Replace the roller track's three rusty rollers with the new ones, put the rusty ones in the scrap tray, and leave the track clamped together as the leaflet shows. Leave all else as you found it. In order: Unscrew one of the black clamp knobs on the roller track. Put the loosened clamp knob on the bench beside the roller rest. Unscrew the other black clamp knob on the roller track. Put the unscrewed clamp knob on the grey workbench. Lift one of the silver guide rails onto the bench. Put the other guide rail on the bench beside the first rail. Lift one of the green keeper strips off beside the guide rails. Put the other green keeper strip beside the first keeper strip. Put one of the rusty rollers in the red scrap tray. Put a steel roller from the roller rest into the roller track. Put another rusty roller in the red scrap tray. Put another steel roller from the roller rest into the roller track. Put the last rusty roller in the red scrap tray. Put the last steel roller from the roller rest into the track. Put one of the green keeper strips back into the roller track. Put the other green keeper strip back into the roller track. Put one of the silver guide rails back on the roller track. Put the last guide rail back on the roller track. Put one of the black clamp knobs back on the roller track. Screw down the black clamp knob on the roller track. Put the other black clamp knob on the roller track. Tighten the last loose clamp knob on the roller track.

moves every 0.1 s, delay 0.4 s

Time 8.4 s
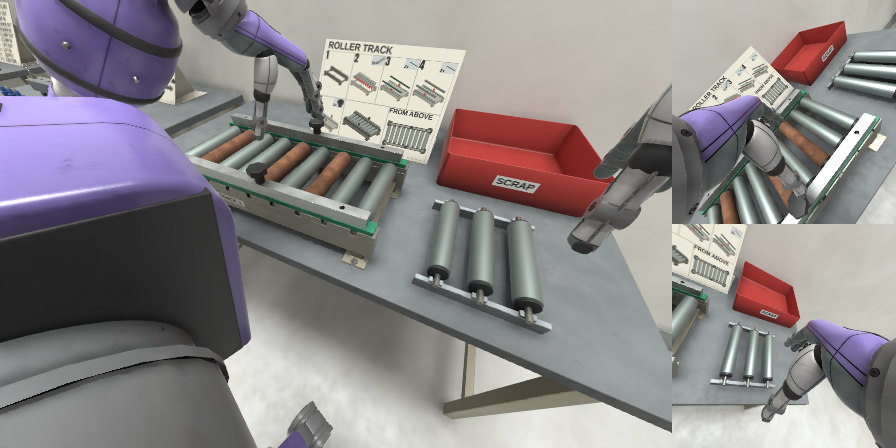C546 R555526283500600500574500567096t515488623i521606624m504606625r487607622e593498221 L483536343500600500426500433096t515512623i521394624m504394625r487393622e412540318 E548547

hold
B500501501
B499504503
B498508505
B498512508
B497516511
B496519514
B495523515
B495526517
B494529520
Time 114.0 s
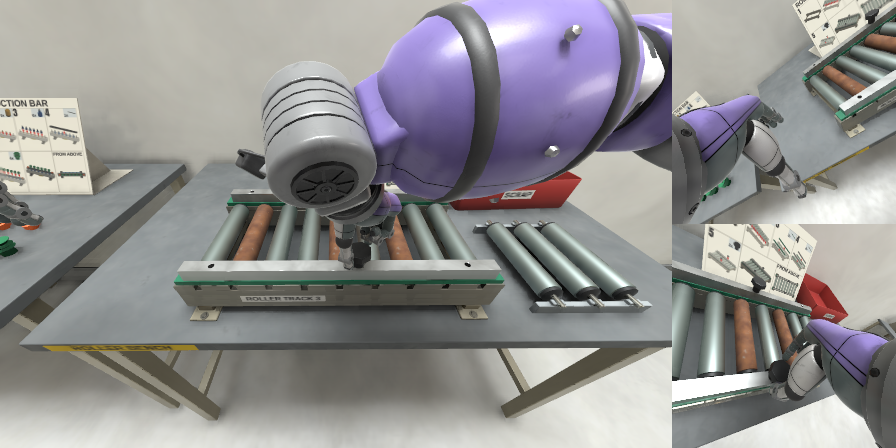C538 R510561312501600500562500579028t515517624i515576626m507544574r490540566e569505293 L404541291500600500501500400096t515512623i521394624m504394625r487393622e376545221 E500539

R499500500500530500500
R499500500500530500500
R500500500500531500500
R501500500501531500500
R501500500500530500500
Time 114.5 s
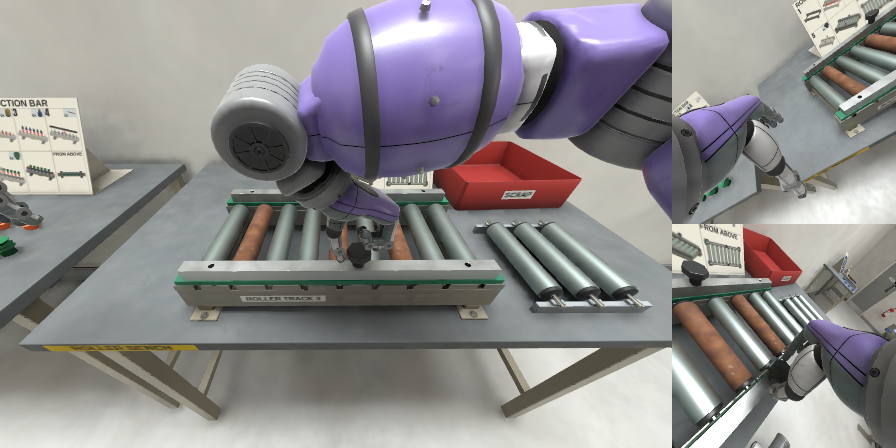C539 R508561311501600499595499532028t515517624i515576626m507544574r490540566e557504294 L403541290500600500500500400096t515512623i521394624m504394625r487393622e375545221 E500539

R500500501500529500500
R500500501500530501500
R500500500500530501500
R500500500500531500500
R500500500500530500500
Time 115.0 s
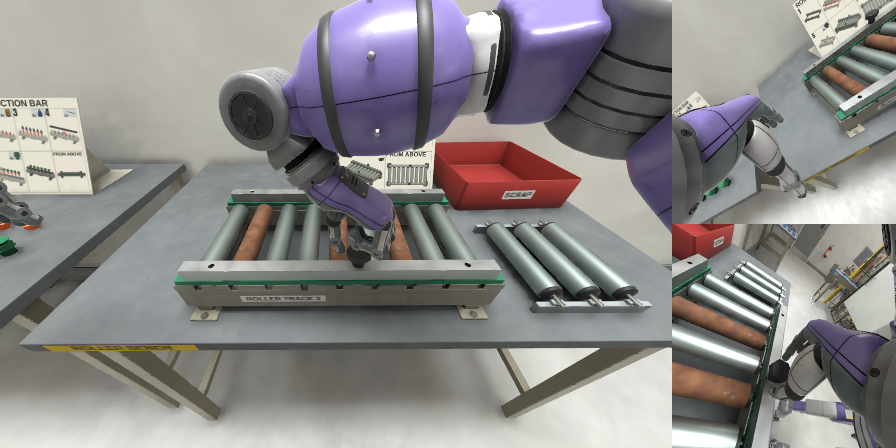C539 R509561311500600499597499474028t515517624i515576626m507544574r490540566e551501293 L403541290500600500500500400096t515512623i521394624m504394625r487393622e375545221 E500539

R500500500500524500500
R501500500500512500500
hold
hold
hold
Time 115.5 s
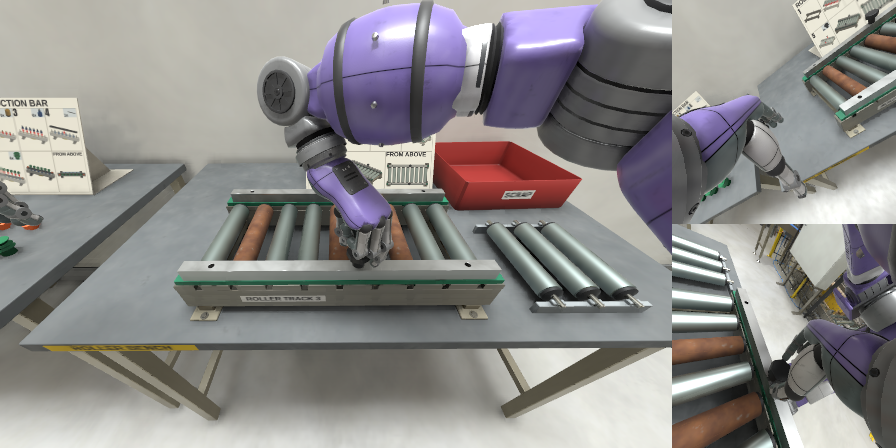C539 R508561311500600500568500426028t515517624i515576626m507544574r490540566e551504294 L403541290500600500500500400096t515512623i521394624m504394625r487393622e375545221 E500539

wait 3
Rt500505500i500495500
hold
Ri500495500
Rt500504500i500494500
Rt500501500i500497500
Rt500506499i501493498m500500499r500500499
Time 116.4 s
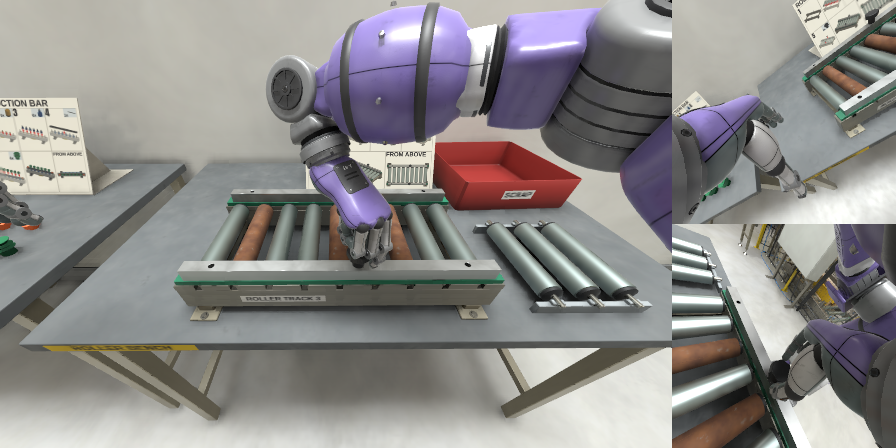C539 R508561311500600500563500423027t515518624i515576626m507544574r490540566e552504294 L403541290500600500500500400096t515512623i521394624m504394625r487393622e375545221 E500539

Rt500510498i501489497m500500497r500500497
Rt500511498i501488497
Rt500511498i501488498m500500497r500500497
Rm500500497r500500497
Rm500500497
Rm500500497r500500497
hold
Rm500500497r500501497
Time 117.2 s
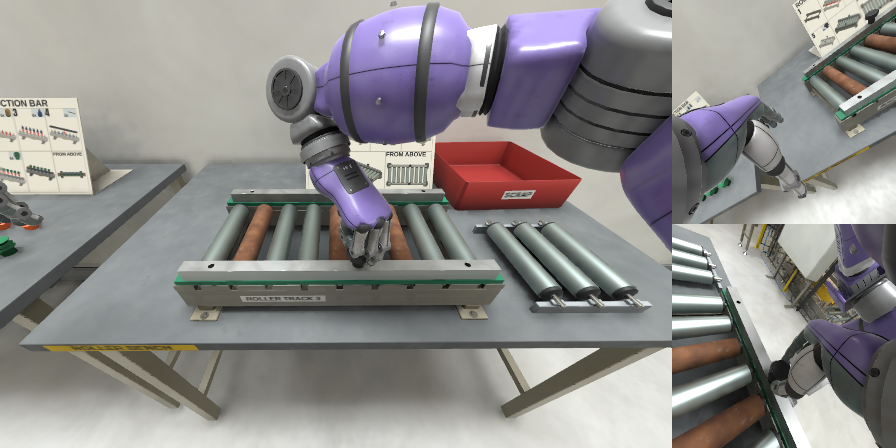C539 R508561311500600500563500423020t515522624i515571625m507544570r490540563e552504294 L403541290500600500500500400096t515512623i521394624m504394625r487393622e375545221 E500539

hold
hold
Rm500501497r500501498
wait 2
Rr500501499
hold
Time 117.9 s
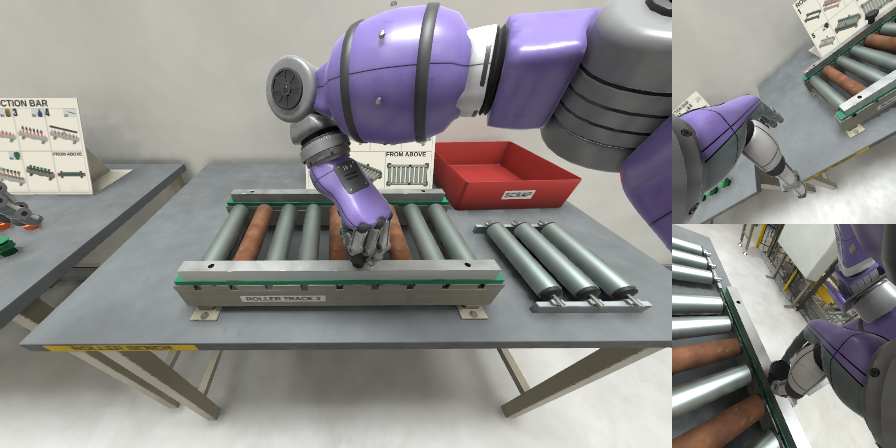C539 R508561311500600500563500423020t515522624i515571626m507544565r490541558e552504294 L403541290500600500500500400096t515512623i521394624m504394625r487393622e375545221 E500539

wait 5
R499500500500493500500
R499500500500477500500
R500500500500465500500
R500500500500461500500
R500500500500461500500
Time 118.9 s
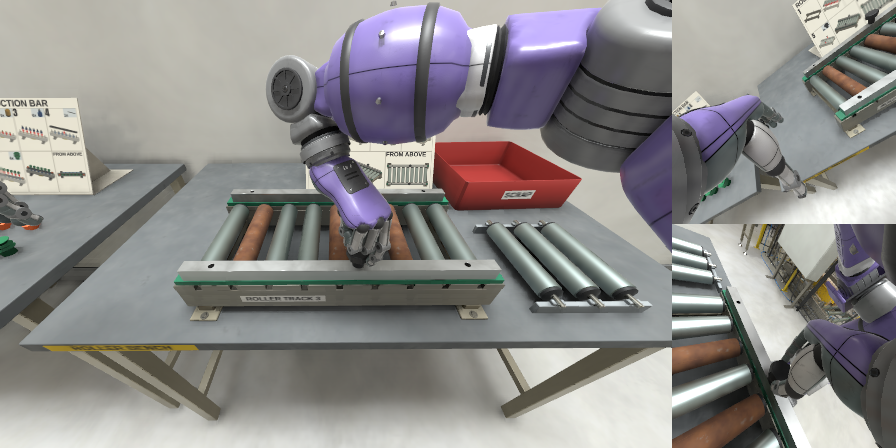C539 R508561311500600500564500423021t515522624i515571626m507545563r490543555e552504294 L403541290500600500500500400096t515512623i521394624m504394625r487393622e374545221 E500539

R500500500500461499500
R500500500500461499500
R499500500500461500500
R500500500500461500500
R500500500500462500500
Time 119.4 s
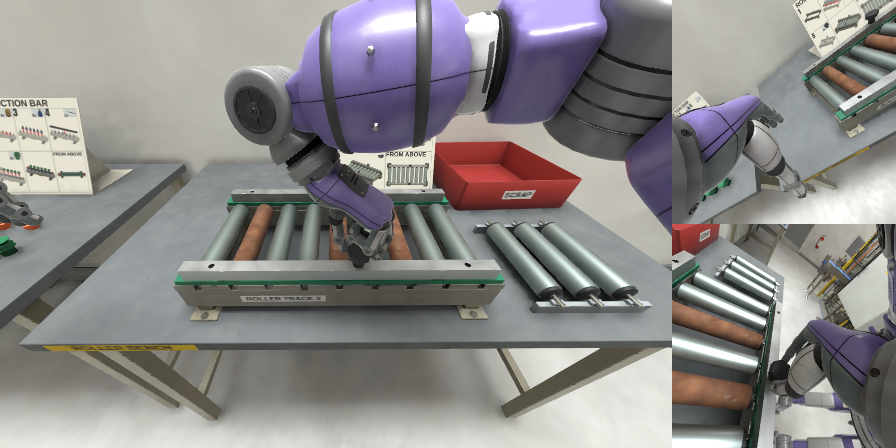C538 R510561312500600499598500480021t516522624i515571626m507545563r490543555e552502294 L404541291500600500501500400096t515512623i521394624m504394625r487393622e376545221 E500539

R499501500500461500500
R500500500500461500500
R500500500500461500500
R500501500500461500500
R500500500500461500500
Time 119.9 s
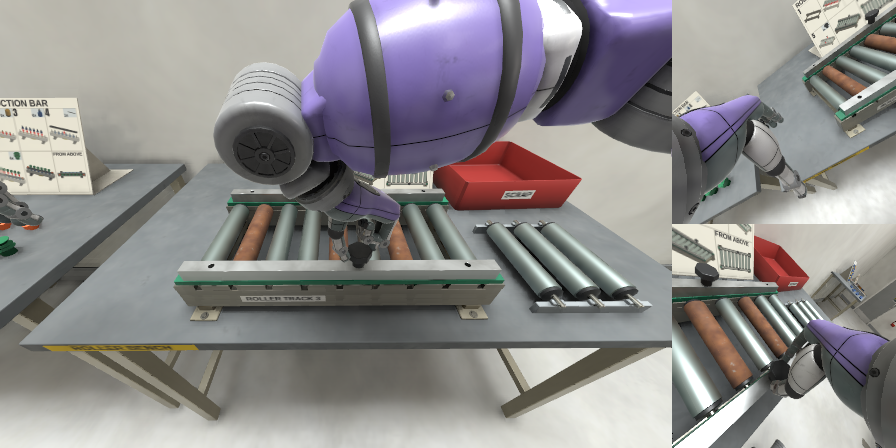C539 R508561311501600500586499551021t516522624i515571626m507545563r490543555e558500292 L403541290500600500500500400096t515512623i521394624m504394625r487393622e375545221 E500539

R500500499499461500500
R500501499499461500500
R500501499500461500500
R500500500500461500500
R500500500500461500500
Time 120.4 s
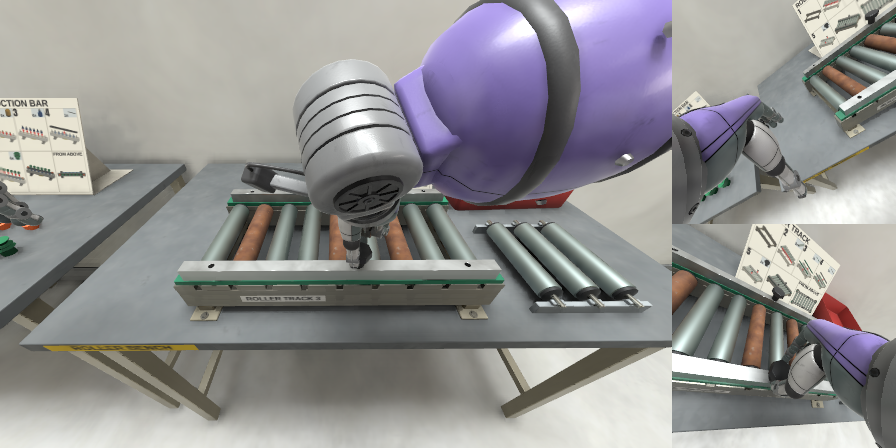C538 R510561312501600500527499596021t515522624i515571626m507545563r490543555e575501289 L404541291500600500501500400096t515512623i521394624m504394625r487393622e376545221 E500539

R500500500500462500500
R500500500500469500500
R501500500500483500500
hold
hold
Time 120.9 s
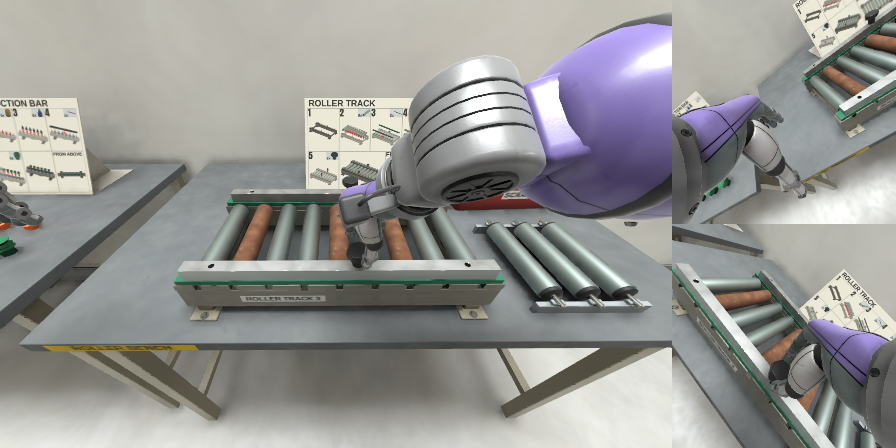C539 R508561311501600501455499590021t515522624i515571626m507545563r490543555e593510281 L403541290500600500500500400096t515512623i521394624m504394625r487393622e374545221 E500539

hold
R500500500500500500500
hold
R500499500
hold
R500498500
hold
R500500500t499511498i502487497
hold
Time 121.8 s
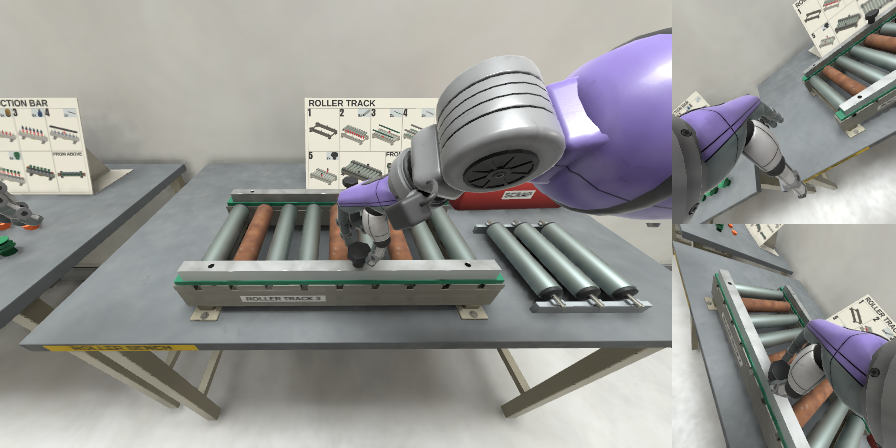C539 R508560311501600502437500578021t516522624i515571626m507545563r490543555e598513278 L403541290500600500500500400096t515512623i521394624m504394625r487393622e375545221 E500539

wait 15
Rt500506499i501493499
Rt500501500i500499500
Rt500499500i500501500
Rt500498500i500501500
Rt500498500i500502500
Rt500497500i500502500
Rt500496500i500505500m500499504r500499503
Rt500498500i500503500m500498507r500499505
Rm500499508r500500506
Rm499500506r500499506
Rm499500505r500499505
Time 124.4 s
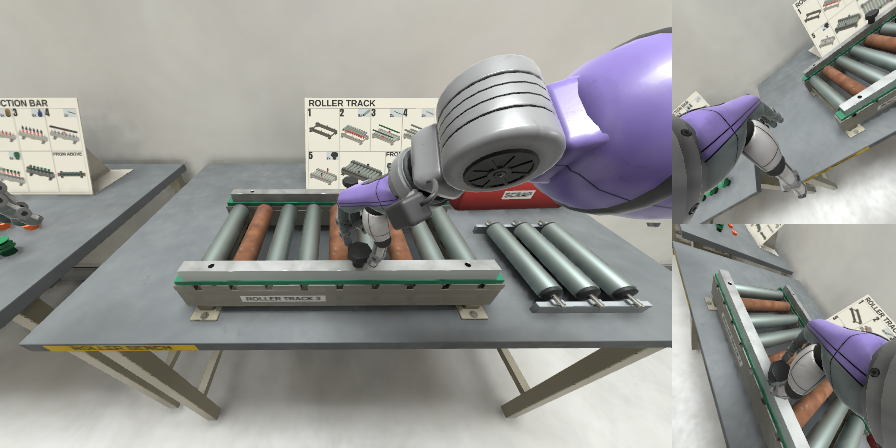C539 R508560311501600502437500578026t515519625i515574626m507545563r490543556e598513278 L403541290500600500500500400096t515512623i521394624m504394625r487393622e375545221 E500539

Rr500498504
Rm500500502
hold
hold
hold
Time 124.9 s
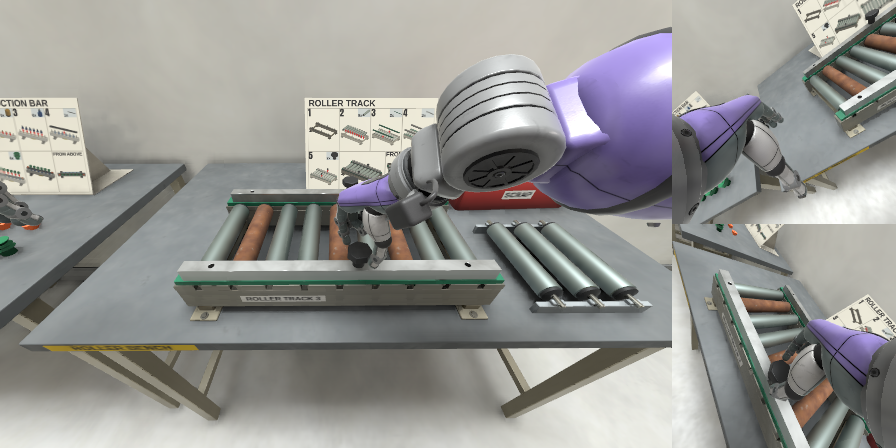C539 R508560311501600502437500578028t515517625i515577626m506543573r490541564e598513278 L403541290500600500500500400096t515512623i521394624m504394625r487393622e375545221 E500539

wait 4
R500501500
R500502500499500501500
R499503500
R499502500499500501500
R500501500
hold
hold
hold
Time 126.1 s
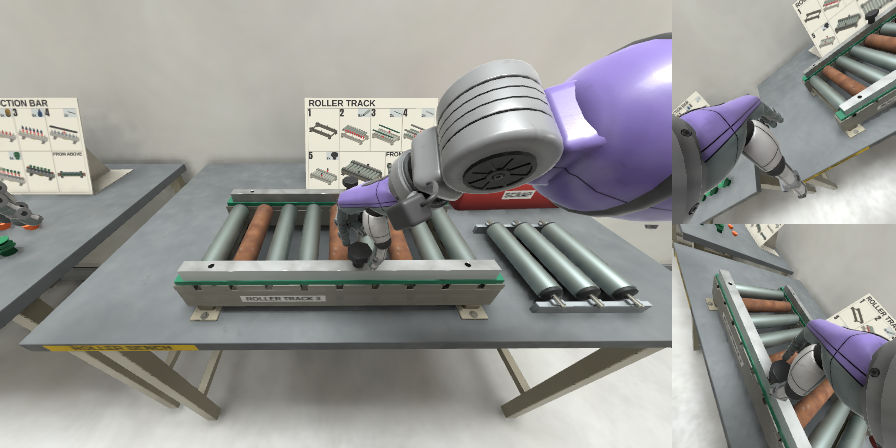C539 R508561311500600501437500578028t515517625i515577626m506543574r490540566e598514278 L403541290500600500500500400096t515512623i521394624m504394625r487393622e375545221 E500539

Rt500505500i500493500
hold
Rt500505500i500493500
Rt499500500
Rt500504499i501493498
Rt500509498i501489497m500500497r500501498
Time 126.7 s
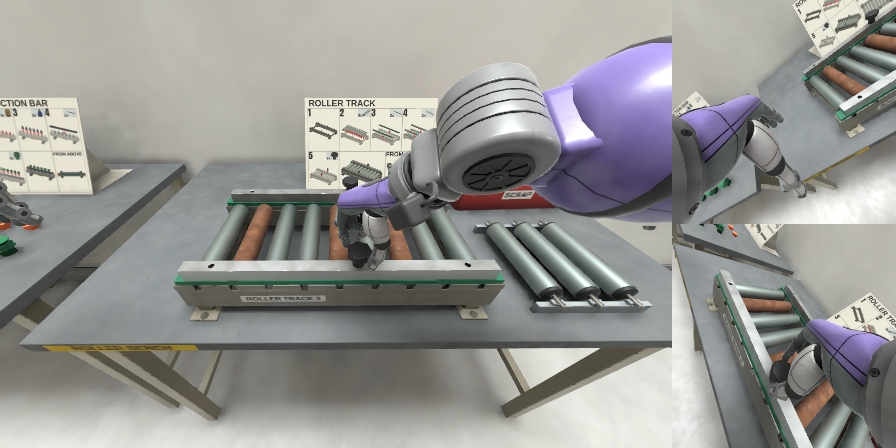C539 R508561311500600500437500577025t515519625i515574626m506543574r490540566e598514278 L403541290500600500500500400096t515512623i521394624m504394625r487393622e375545221 E500539

Rt501512498i502486497r500500497
Rm500500497
Rm500500497r500500497
Ri501487497m500500497r500500497
Rm500500497
Rm500500497r500500497
hold
Rm500500497r500501497
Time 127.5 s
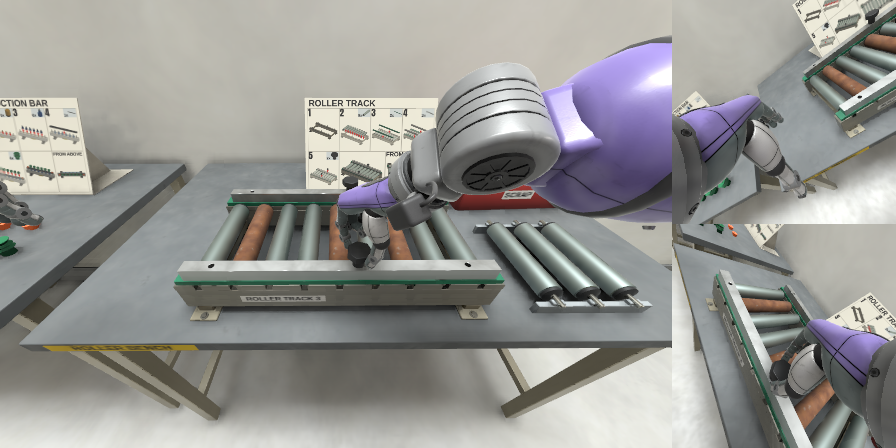C539 R508561311500600500437500578021t516521624i516570626m506543570r490540562e598514278 L403541290500600500500500400096t515512623i521394624m504394625r487393622e375545221 E500539

hold
hold
Rm500501498r500501499
hold
hold
Rm500501499r500501499
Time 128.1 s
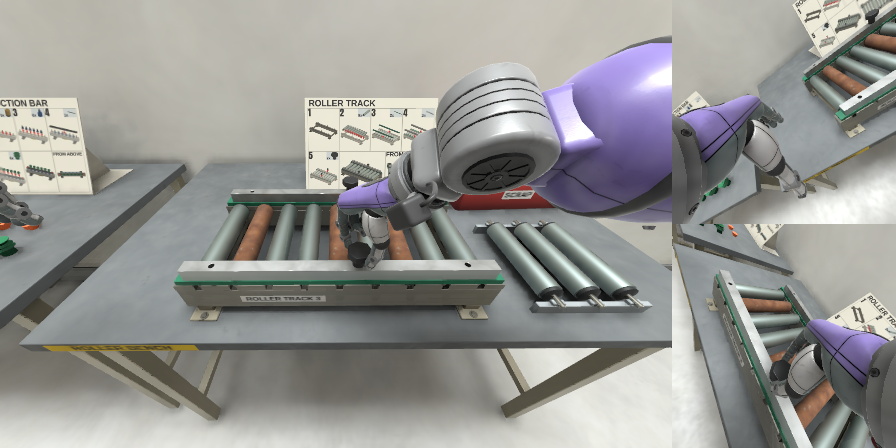C539 R508561311500600500437500577021t515521624i515570626m506544565r490541557e598514278 L403541290500600500500500400096t515512623i521394624m504394625r487393622e375545221 E500539

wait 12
Rt500506499i501494499
Rt500499500i500499500
Ri500501500
R500500500t500498500i500501500
Rt500498500i500502500
Rt500497500i500503500
Rt500497500i500504500
Rt500499500m500499503r500499503
Rm500498507r500498506
Rm500499508r500498508
Ri500499500m500499507
Rm500500505r500499504
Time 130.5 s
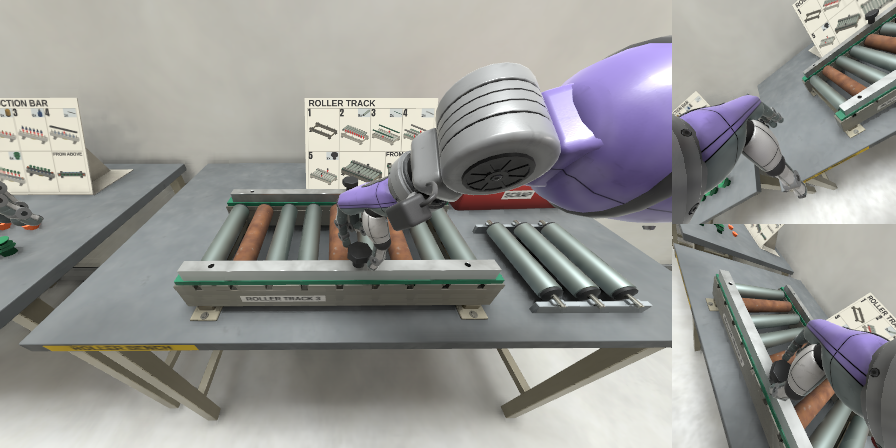C539 R508561311500600500437500577029t515517624i515576626m506545562r490543556e598514278 L403541290500600500500500400096t515512623i521394624m504394625r487393622e375545221 E500539

Rr500500503
Rm500500502
hold
hold
hold
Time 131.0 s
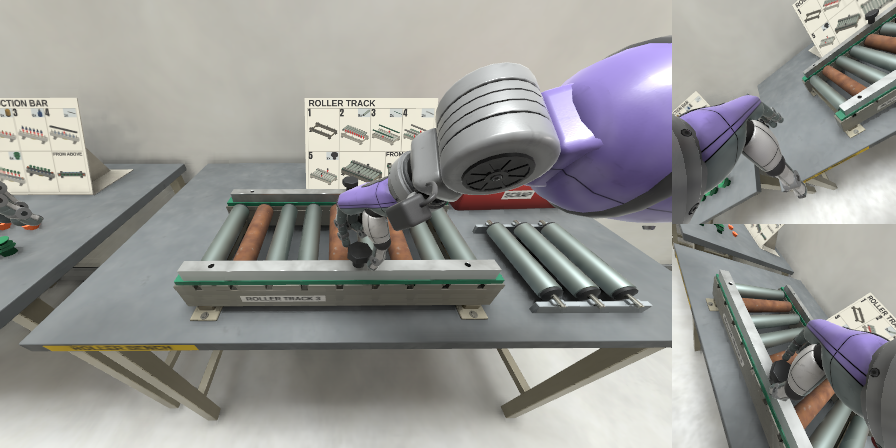C539 R508561311500600500437500577027t515517624i515576626m506543572r490540564e598514278 L403541290500600500500500400096t515512623i521394624m504394625r487393622e375545221 E500539

R500500500500507500500
R500500500500519500500
R500500500500527500500
R499500500500530500500
R499500500500531500500
R500500500500530500500
R500500500500530499500
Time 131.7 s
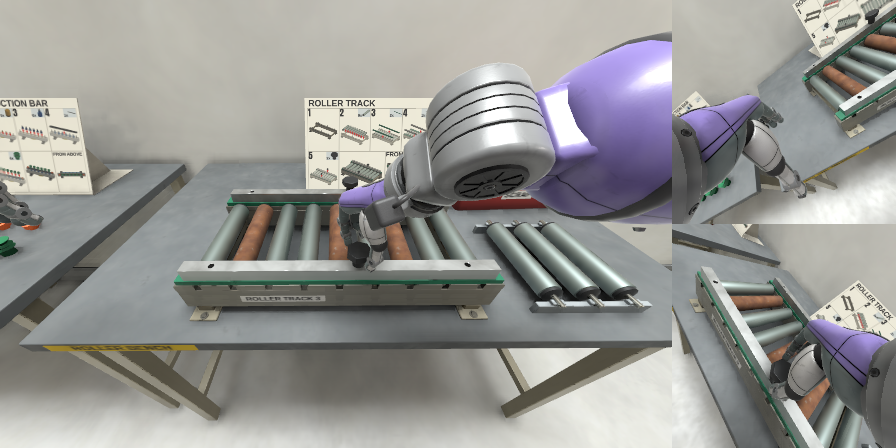C539 R508561311500600500452500588027t515517624i515576626m506543574r490541566e596513280 L403541290500600500500500400096t515512623i521394624m504394625r487393622e374545221 E500539

R499500500500531499500
R499500500500531500500
R500500500500530500500
R500500500500531500500
R499501500500530500500
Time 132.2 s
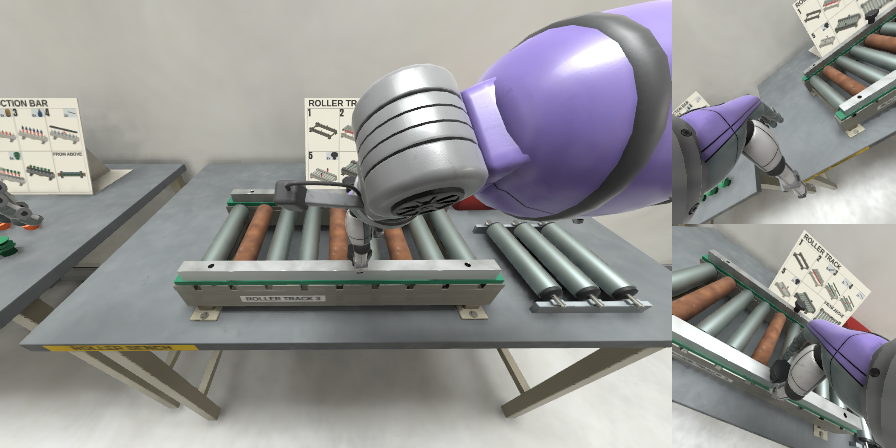C539 R508561311500600500509500600027t515517624i515576626m506543574r490541566e583508287 L403541290500600500500500400096t515512623i521394624m504394625r487393622e374545221 E500539

R499501500499530499500
R500500500499530499500
R500500500500530500500
R500500500500530500500
R500500500500530500500
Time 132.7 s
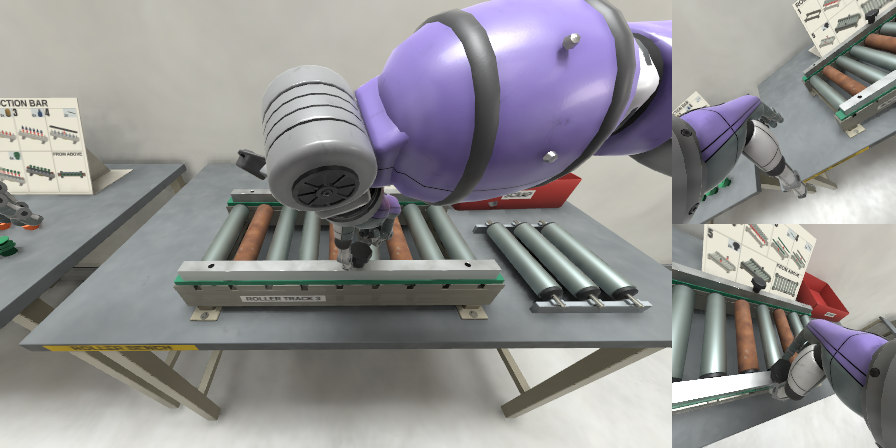C539 R508561311499600500562500578027t515517624i515576626m506543574r490541566e568506292 L403541290500600500500500400096t515512623i521394624m504394625r487393622e375545221 E500539

R500500500500530500500
R500500500500530500500
R500500500500530500500
R500500500500530500500
R500500500500530500500
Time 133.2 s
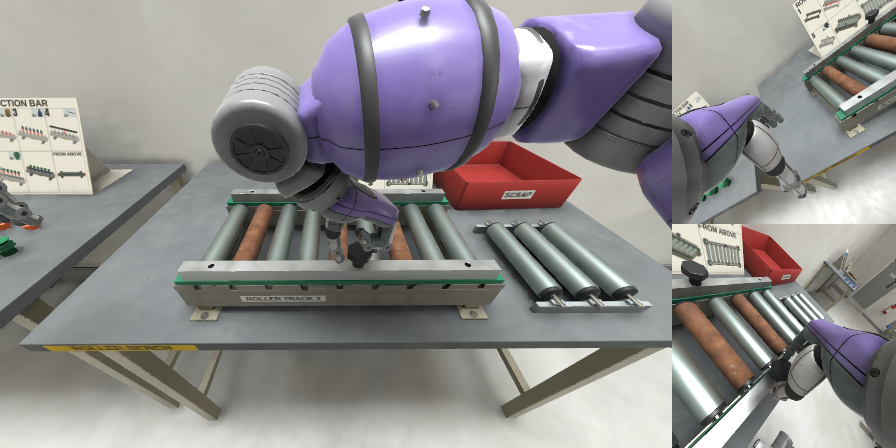C539 R508561311499600500595500531027t515517624i515576626m506543574r490541566e557505294 L403541290500600500500500400096t515512623i521394624m504394625r487393622e375545221 E500539

R501500500500530500500
R501500500500530500500
R500500500500529500500
R500500501500530500500
R500500501500530500500
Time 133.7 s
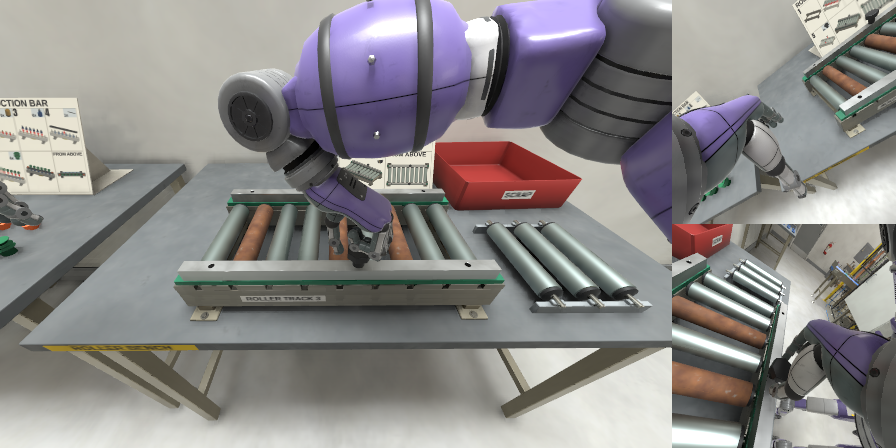C539 R508561311500600501596500473027t515517624i515576626m506543574r490541566e551502294 L403541290500600500500500400096t515512623i521394624m504394625r487393622e375545221 E500539

R500500500500523500500
R500500500499511500500
R500500500
hold
hold
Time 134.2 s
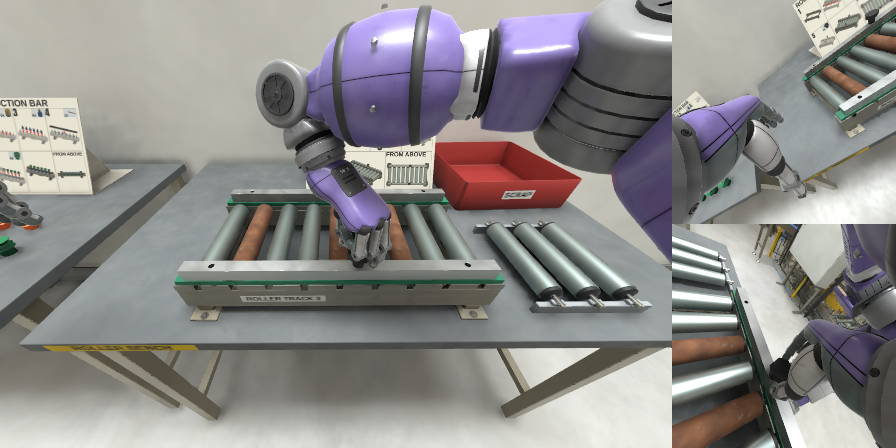C539 R508561311500600501567500426027t515517624i515576626m506543574r490541566e551505294 L403541290500600500500500400096t515512623i521394624m504394625r487393622e375545221 E500539

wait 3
Rt500505500i500493500
hold
Rt500505500i500493500
R500500500t499505500i500498499
Rt500502500i501493499
Rt500506499i501489498m500500499r500500498
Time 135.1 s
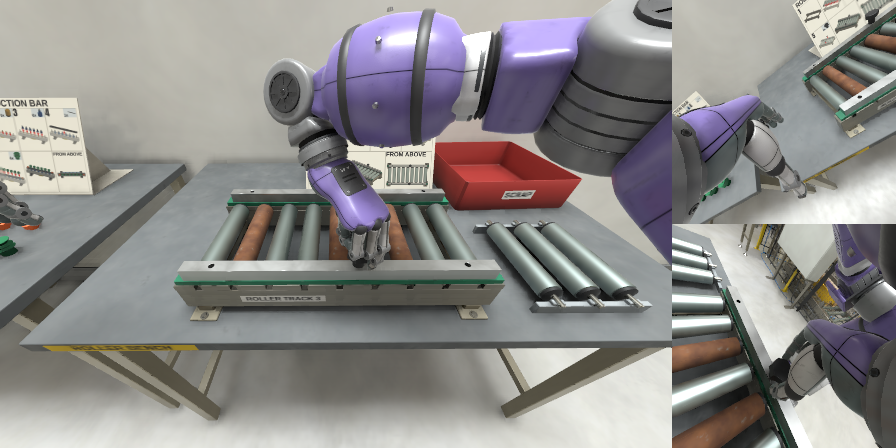C539 R508561311500600500563500423026t515518625i515575626m506543574r490541566e552505295 L403541290500600500500500400096t515512623i521394624m504394625r487393622e375545221 E500539

Rt501510498i502485497m500500497r500500497
Rt501511497i502485496
Rm500500497r500500497
Rm500500497r500500497
R500500500m500500497
Rm500500497r500500497
hold
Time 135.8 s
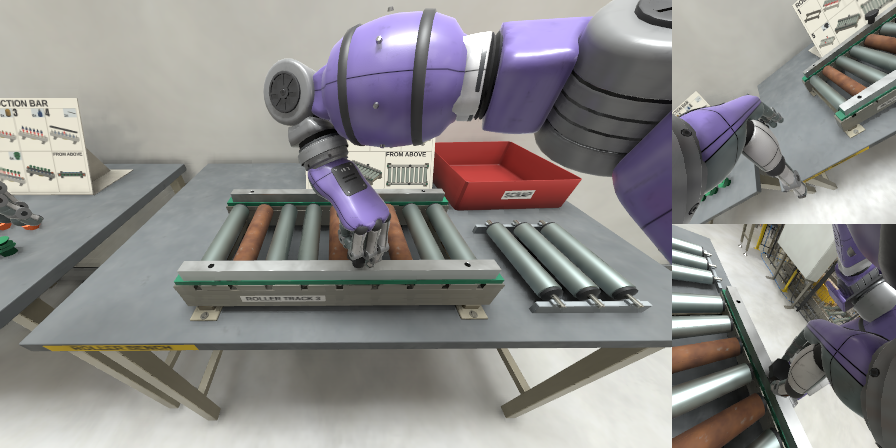C538 R509561311500600500563500423020t515522624i515571626m506543571r490541563e553505296 L404541291500600500501500400096t515512623i521394624m504394625r487393622e376545221 E500539

Rm500500497r500501497
hold
hold
Rm500501498r500501498
hold
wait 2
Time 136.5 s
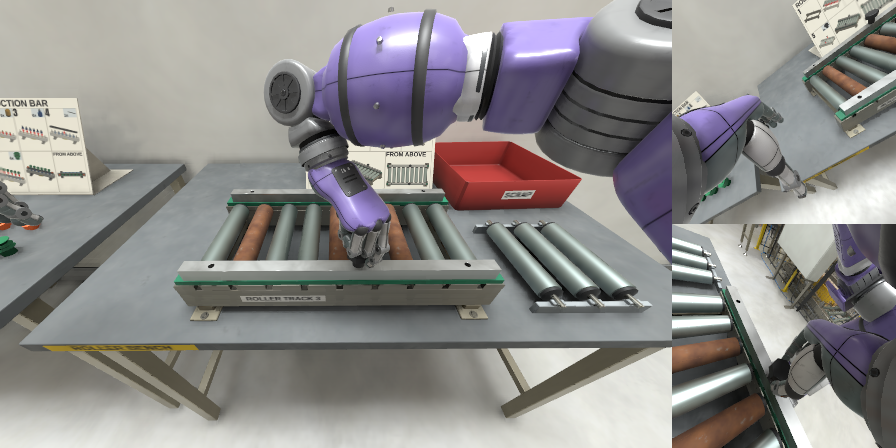C538 R509561311500600500563500423020t515522624i515571625m506543565r490541558e553505296 L404541291500600500501500400096t515512623i521394624m504394625r487393622e376545221 E500539

hold
R500500500
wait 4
R500500500500497500500
R500500500500491500500
R500499500500486500500
R500499500500484500500
R500500501500484500500
R500500501500485500500
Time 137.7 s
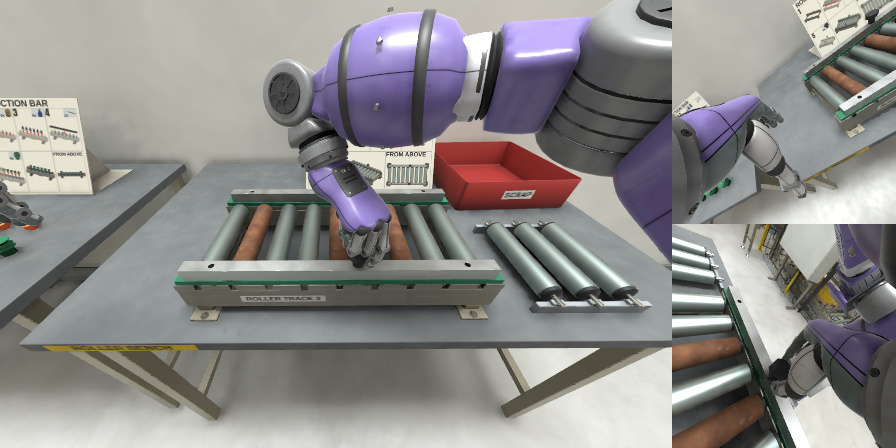C539 R508562310500600500566500425021t516522624i515571625m506544564r490542556e552505295 L403541290500600500500500400096t515512623i521394624m504394625r487393622e375545221 E500539

R500500500501485500500
R500500500501485500500
R501499500500485500500
R500500500500485500500
R500500500500485500500
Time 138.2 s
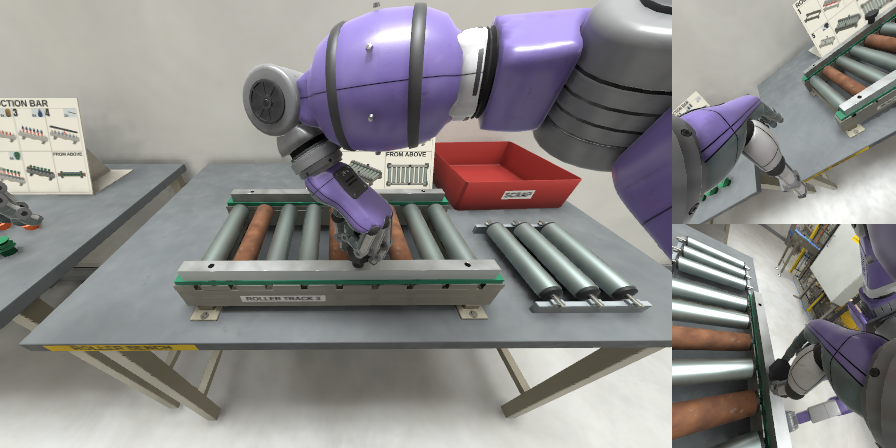C538 R510561311500600500585500447021t516522624i515571625m506544564r490542556e552504295 L404541291500600500501500400096t515512623i521394624m504394625r487393622e376545221 E500539

R500499501500485500500
R500499501500484500500
R500500500500485500500
R500500500500485500500
R500499500500485500500
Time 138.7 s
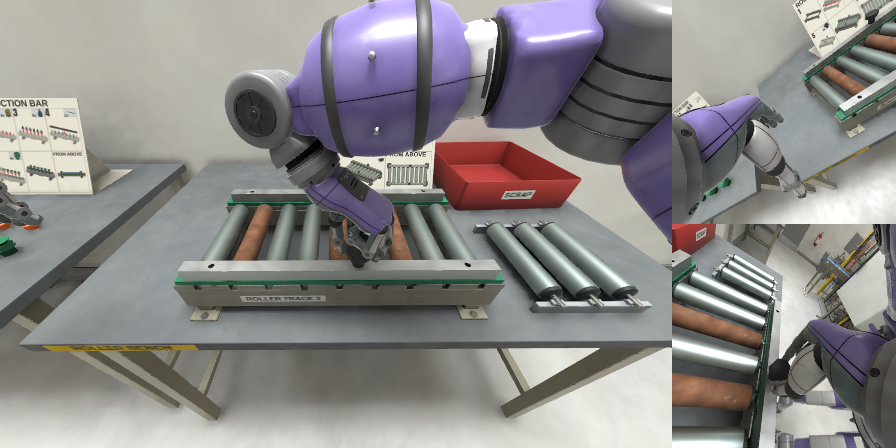C538 R510561311500600500596500474021t516521624i515570625m506544564r490542556e552503295 L404541291500600500501500400096t515512623i521394624m504394625r487393622e376545221 E500539

R500499500500485500500
R500500500500485500500
R500500500500488500500
hold
hold
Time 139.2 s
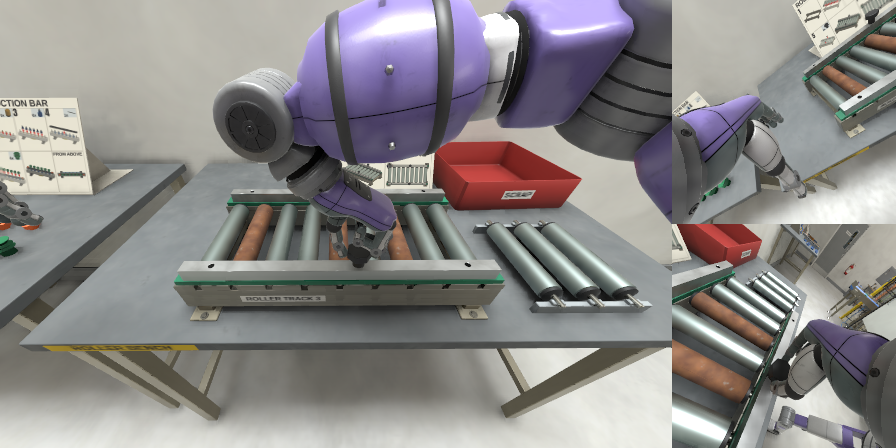C539 R509561310500600500600500502021t516521624i515570625m506544564r490542556e553502293 L403541290500600500500500400096t515512623i521394624m504394625r487393622e375545221 E500539

R500500500500497500500
R500500501500484500500t499511498m500501499r500501500
R501500501500471500500
R501499500500465500500
R500499500500464500500
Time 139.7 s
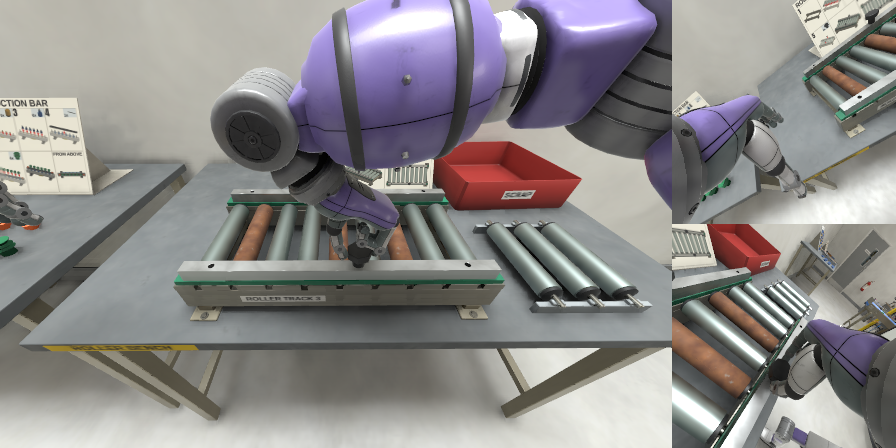C539 R509561310500600500599500516021t516521624i515570625m506544564r490542556e554501293 L403541290500600500500500400096t515512623i521394624m504394625r487393622e375545221 E500539

R500500501500463500500
R500500500500463500500
R500500500500464500500
R500500500500464500500
R500500500500464500500
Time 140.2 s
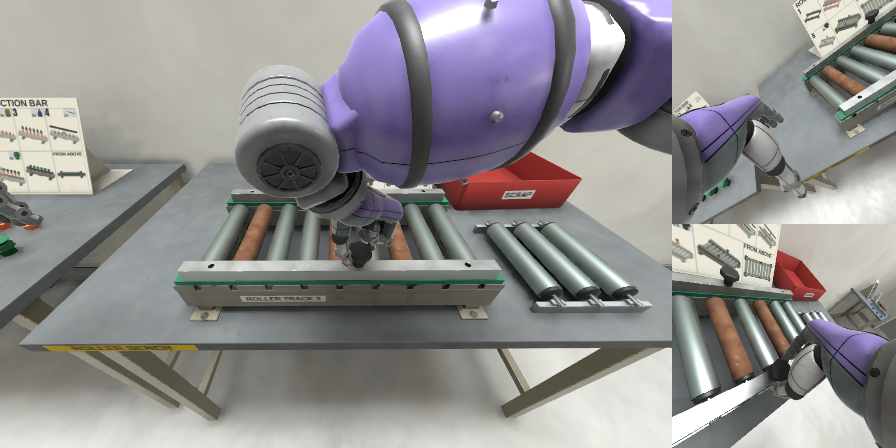C539 R509561311500600500574500567022t515521624i515570625m506545563r490543556e562501292 L403541290500600500500500400096t515512623i521394624m504394625r487393622e375545221 E500539

R500500500500464500500
R500500500500463501500
R500500500500463501500
R500500500500464500500
R500500500500463500500
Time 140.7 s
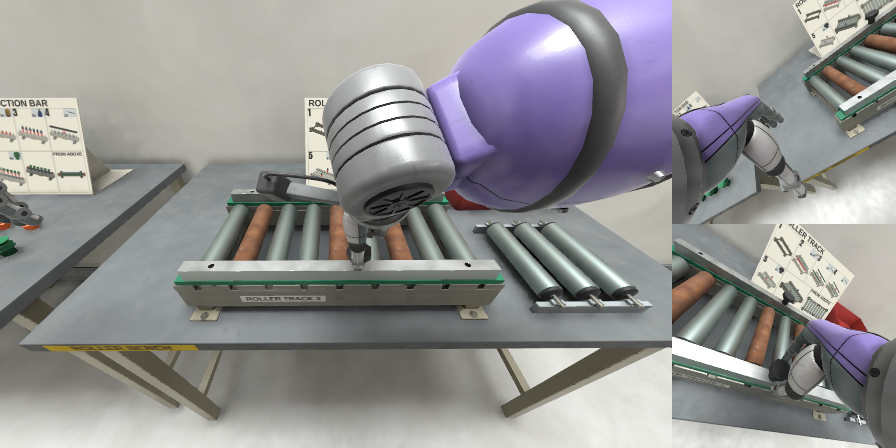C539 R509561311500600500514500599022t515521624i515570625m506545563r490543556e579503287 L403541290500600500500500400096t515512623i521394624m504394625r487393622e375545221 E500539

R500500500499465500500
R500500500499479501500
R500500500500493501500
hold
hold
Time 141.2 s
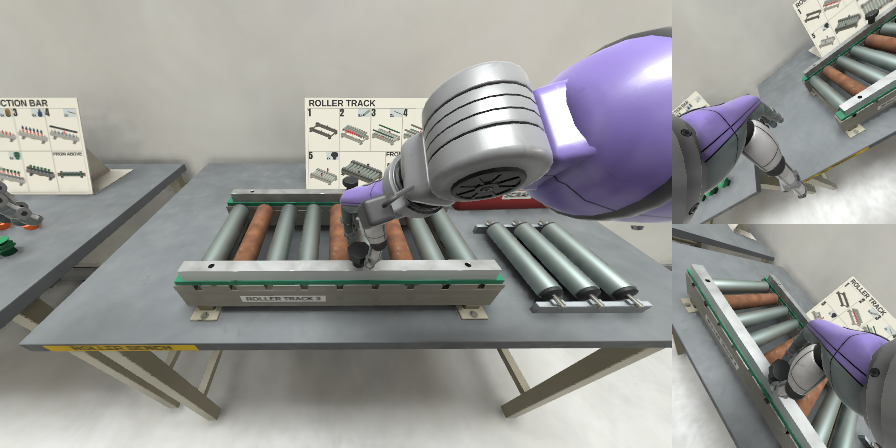C539 R509561311501600501447500585022t515521624i515570625m506545563r490543556e596512280 L403541290500600500500500400096t515512623i521394624m504394625r487393622e375545221 E500539

R500500500500500500500
R500499500
Rt502512498
R500499500
R500499500
